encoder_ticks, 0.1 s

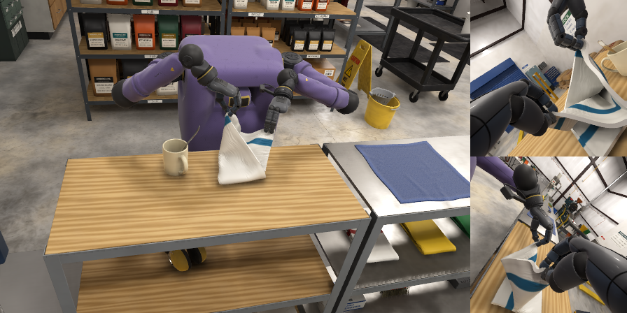R joints 98 35 -53 98 98 -82 -5, 494 -104 1198, 9 10 -99, 34 93 12, 0, tips 18 38 103, 26 47 106, 7 47 106. L joints 88 32 -65 125 39 -79 64, 506 36 1132, 39 -24 -89, -82 35 -45, 0, tips 18 -37 103, 26 -48 105, 7 -48 105. Torso joints 317. Camera 1459 -345 1743, -78 22 -59, 22 97 8
3159,2449,1440,3167,3159,1114,1991,0,18,38,103,26,47,106,7,47,106,3051,2410,1313,3471,2495,1146,2774,0,18,-37,103,26,-48,105,7,-48,105,317

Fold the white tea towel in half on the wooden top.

3168,2466,1450,3194,3134,1134,2041,0,22,66,86,26,25,91,7,35,99,3087,2445,1363,3481,2562,1128,2767,0,22,-66,85,26,-26,91,7,-36,100,317
